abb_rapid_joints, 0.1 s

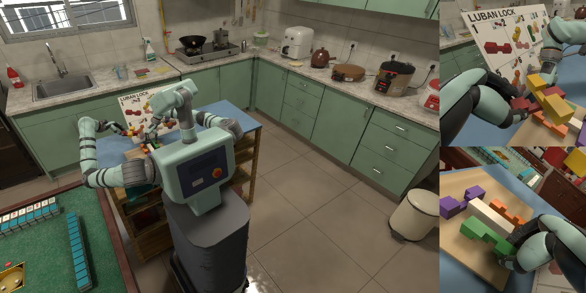R joints 79 24 -51 56 126 -91 -18, 558 15 25, -21 0 -98, 2 100 0, 15, tips 13 24 104, 19 52 106, 2 52 105. L joints 56 42 -7 86 119 -104 49, 564 171 153, -33 -56 -76, -87 50 1, 16, tips 14 -24 104, 20 -51 105, 4 -52 105. Torso joints 206. Base. Camera -668 349 927, 65 -44 -62, -57 -82 -1
T_ROB_R: MoveAbsJ [79.5,23.6,-51.3,56.3,126.3,-91.5,-17.7], vmax, fine, tool0;
T_ROB_R: g_MoveTo 15.3;
T_ROB_R: Set_thumb [12.7,24.0,104.5];
T_ROB_R: Set_index [18.9,51.7,105.6];
T_ROB_R: Set_middle [2.4,52.1,105.4];
T_ROB_L: MoveAbsJ [55.6,41.7,-6.7,86.0,119.3,-103.9,49.2], vmax, fine, tool0;
T_ROB_L: g_MoveTo 15.5;
T_ROB_L: Set_thumb [13.6,-23.6,104.2];
T_ROB_L: Set_index [19.7,-51.3,105.3];
T_ROB_L: Set_middle [4.1,-52.1,104.5];
Set_torso [206.2];
Set_base [0.0,0.0,0.0];

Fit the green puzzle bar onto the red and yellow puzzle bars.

T_ROB_R: g_MoveTo 0.3;
T_ROB_R: Set_thumb [16.3,59.0,87.5];
T_ROB_R: Set_index [16.1,28.0,94.5];
T_ROB_R: Set_middle [3.8,40.2,99.6];
T_ROB_L: g_MoveTo 1.1;
T_ROB_L: Set_thumb [18.6,-55.9,89.2];
T_ROB_L: Set_index [16.5,-28.9,94.4];
T_ROB_L: Set_middle [3.5,-42.0,100.1];
Set_base [0.1,0.1,0.0];
